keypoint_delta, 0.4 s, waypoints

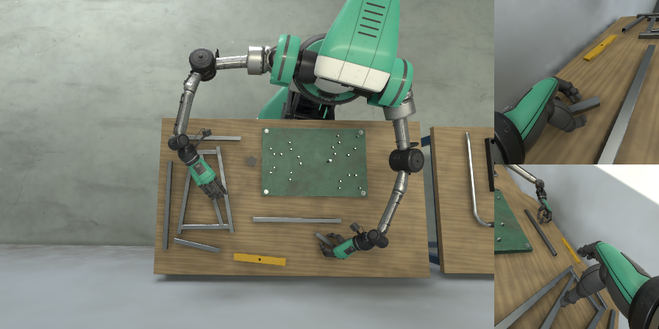R -118 1044 60, 26 90 -35, 55 -43 -72, 96, tips 15 -12 123, 21 106 124, 4 106 125, -13 107 122, -28 104 102. L 346 1182 -185, -37 90 22, 59 5 80, 36, tips 15 -22 124, 24 -72 125, 6 -73 125, -10 -40 66, -21 -39 60. Base. Camera 1200, 0 99 12, 100 0 0

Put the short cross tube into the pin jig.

R500500500500500499500500499t500500500i500500500m500500500r500500500l500500500 L500500501486500477515502518t500486500i500511500m500514500r500500500l500500500 B500499500
